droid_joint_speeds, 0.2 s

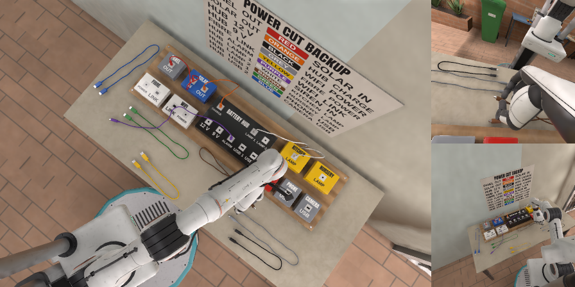R joints -2 50 73 -158 -109 42, 619 -72 49, 11 -25 -96, -99 -8 -9, 0, tips 25 53 154, 26 79 156, 9 64 92, -14 60 82, -31 58 74. Torso joints 487. Base. Camera 529 49 1277, 7 13 -99, 86 -51 0

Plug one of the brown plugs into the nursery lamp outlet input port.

[0.00, 0.00, -0.01, 0.01, -0.02, 0.01, 1.00, 0.000, 0.000, 0.000, 0.000, 0.000, 0.000, 0.000, 0.000, 0.000, 0.000, 0.000, 0.000, 0.000, 0.000, 0.000, 0.000, 0.000, 0.000, 0.00]
